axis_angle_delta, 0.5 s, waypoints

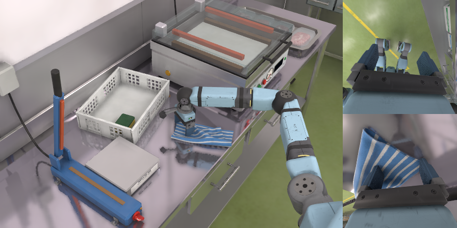R 356 -839 865, 1 -1 -100, 34 -94 1, 86. L 575 -14 1031, 0 0 -100, 0 -100 0, 94. Camera 609 420 2071, -11 -74 -66, -99 15 1

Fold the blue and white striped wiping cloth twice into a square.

right position: 0.2 -0.6 -0.2; rotation: -0.97 -0.21 -0.16 0.6; gripper: 9.4
left position: 0.0 0.0 0.0
